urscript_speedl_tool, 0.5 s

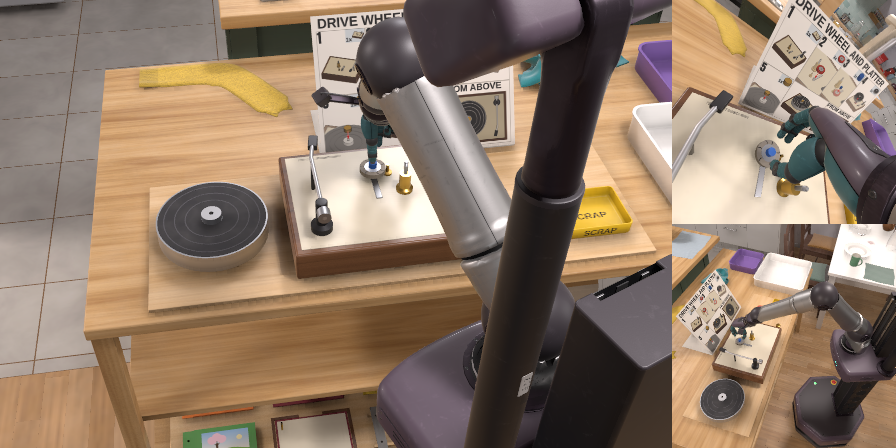R 69 966 1217, 0 100 0, 10 0 99, 35, tips 15 22 125, 23 71 125, 6 72 126, -10 40 66, -21 39 59. Base. Camera 1112, 0 69 72, 100 0 0

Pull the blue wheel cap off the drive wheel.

speedl(in_tool([0.001, 0.000, 0.020, 0.00, 0.00, 0.00]), a=5)
rq_move(211)
set_thumb([0.000, 0.013, -0.002])
set_index([0.000, -0.009, 0.000])
set_middle([0.000, -0.011, -0.002])
set_ring([0.000, 0.000, 0.000])
set_little([0.000, 0.000, 0.000])
set_base([0.000, 0.000, 0.000])
